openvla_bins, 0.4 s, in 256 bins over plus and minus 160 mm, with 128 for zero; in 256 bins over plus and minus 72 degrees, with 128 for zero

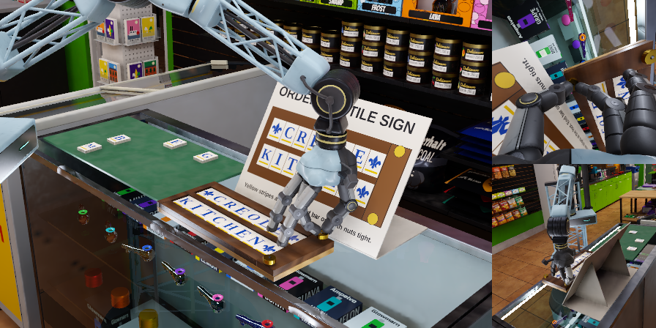R 154 125 1308, -5 92 38, -95 7 -30, 2, tips 0 -14 172, 30 95 176, 0 12 175, -30 95 176. Camera 678, 1 -92 -39

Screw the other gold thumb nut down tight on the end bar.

128 124 126 128 127 127 1 128 128 128 128 128 128 128 128 128 128 128 128
